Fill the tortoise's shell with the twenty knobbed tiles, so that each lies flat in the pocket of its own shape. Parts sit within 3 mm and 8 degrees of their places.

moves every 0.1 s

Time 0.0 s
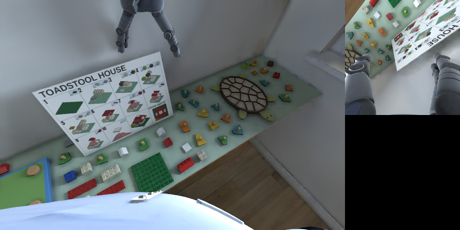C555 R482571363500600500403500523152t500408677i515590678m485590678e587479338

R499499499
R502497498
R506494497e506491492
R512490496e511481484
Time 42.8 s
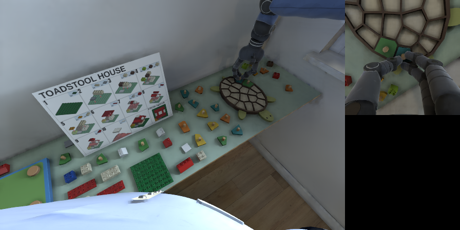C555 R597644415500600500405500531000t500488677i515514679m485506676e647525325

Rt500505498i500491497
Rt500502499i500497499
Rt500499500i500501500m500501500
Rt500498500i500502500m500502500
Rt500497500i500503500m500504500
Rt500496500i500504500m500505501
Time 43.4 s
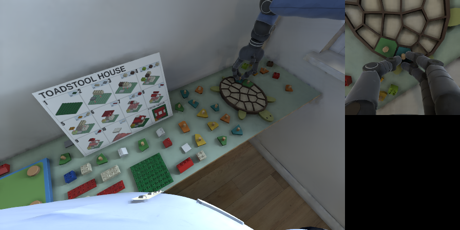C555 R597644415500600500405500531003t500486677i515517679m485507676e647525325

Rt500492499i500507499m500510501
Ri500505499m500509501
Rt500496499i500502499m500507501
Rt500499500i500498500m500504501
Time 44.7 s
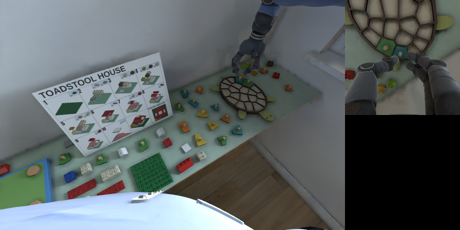C555 R593635414500600501404500528018t500479676i515520678m485519678e645516324

R464486491500493500500
R459494490500492500500
R457500489499491500500e484498513
R457500488499491500500
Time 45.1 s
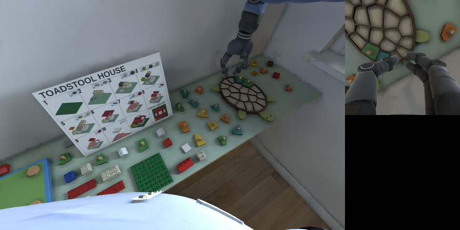C555 R576633410501600500401501516018t500479676i515520678m485520678e640514328

R457499488500491500500
R456500487500490501500
R457500488500490501500e481499512
R457500489500491500500
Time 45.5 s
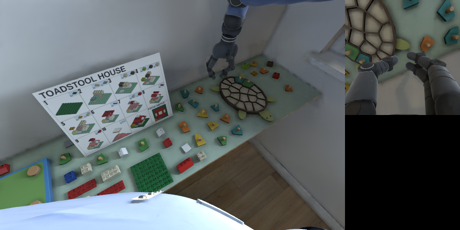C555 R558634405500600501400500502018t500479676i515520678m485520678e632513333

R457500489500491500500
R459501489500492500500
R465505490500493500500
R472509491500495501500
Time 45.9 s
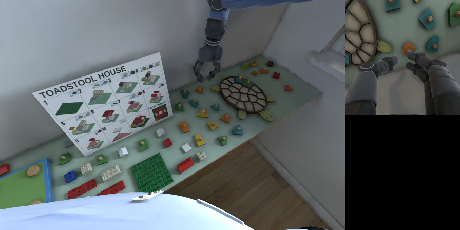C555 R542635401501600501400501491018t500479676i515520678m485520678e623513339

R482512494499497501500e490508508
R491512497500498500500
R495509499500498500500
R498507499
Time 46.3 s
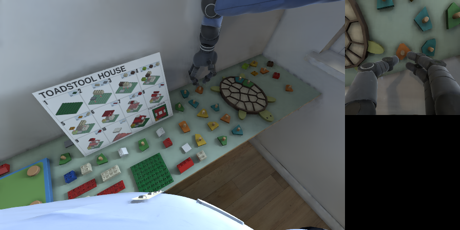C555 R538640400500600500401500487018t500479676i515520678m485520678e620515341

R499504499
R499502499
R499500499
hold
R499499499
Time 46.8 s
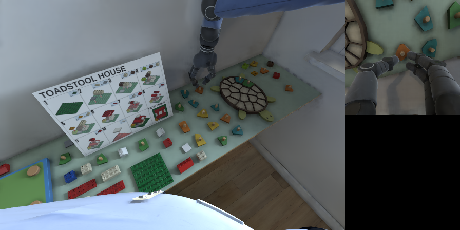C555 R538642400500600500401500487018t500479676i515520678m485520678e620516342

hold
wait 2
R499502499
R499505499
R500508499
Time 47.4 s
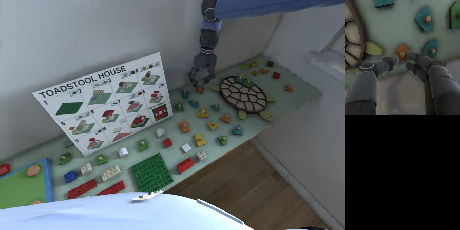C555 R538643400500600500401500487018t500479676i515520678m485520678e620517342

R499508499
R499508499
R498507499
R499505499
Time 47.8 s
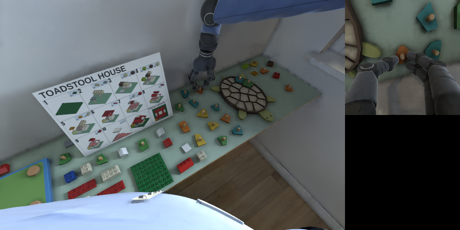C555 R538647400500600500401500487018t500479676i515520678m485520678e620520343

R499503499
hold
hold
Rt500504500i500496500m500496500
Rt500505500i500495500
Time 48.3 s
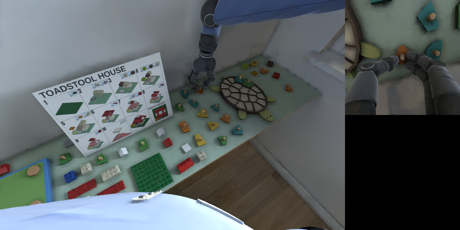C555 R538648400500600500401500488015t500480677i515518678m485518678e620521343

Rt500502500m500496500
Rt500499500i500495500m500495500
Rt500498500i500499500
Rm500495500
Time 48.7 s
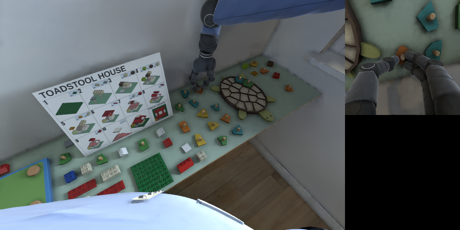C555 R538648400500600500401500487011t500480677i515514678m485513678e620521343

Ri500501500m500495500
Rt500501500i500499500m500500499
Rt500504499i500497500m500499499
Rt500507497i500495498m500497498
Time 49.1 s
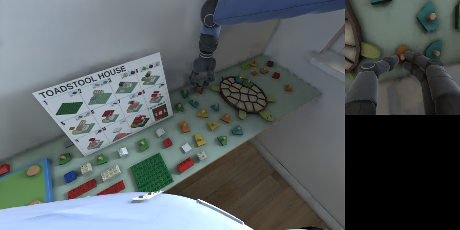C555 R538648400500600500401500487010t500480677i515514678m485511677e620521343

Rt500509497i500494498m500495499
R498497499t500506497i500496498m500498499
R498492499t500502500
R499485500t500500501i500498500m500501501
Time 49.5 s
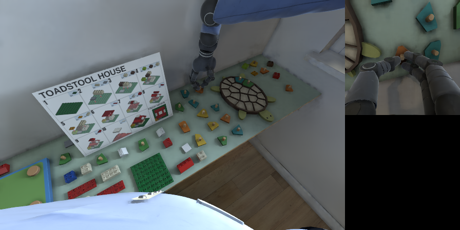C555 R538646400500600500401500487003t500484675i515512677m485508676e620520342

R499480500500499500500e500488497
R501476500500495500500t500501500
R504473499500489500500t500502499i500497499m500499500
R510475500500484500500
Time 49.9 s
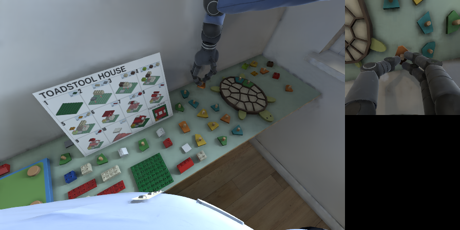C555 R540636400500600500403500476004t500484676i515512678m485509677e621513340

R517481501500483500500
R521489501500483500500t500503499i500496499m500499499
R522494500500483499500m500498499e510491490
R522497500500483499500t500504498i500495498
